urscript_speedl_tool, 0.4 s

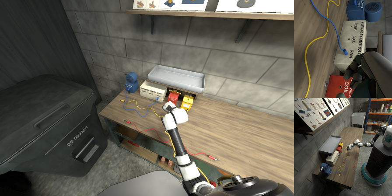R 185 573 482, 45 73 51, -72 -4 70, 15, tips 17 26 106, 17 68 108, 6 43 75, -10 40 66, -22 39 59. Base. Camera 676, 1 68 73, 100 -1 0

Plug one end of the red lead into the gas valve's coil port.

speedl(in_tool([0.013, -0.171, -0.022, 0.45, 0.19, 0.55]), a=5)
rq_move(217)
set_thumb([0.000, 0.000, 0.000])
set_index([0.000, 0.000, 0.000])
set_middle([0.000, 0.000, 0.000])
set_ring([0.000, 0.000, 0.000])
set_little([0.000, 0.000, 0.000])
set_base([0.000, 0.000, 0.000])
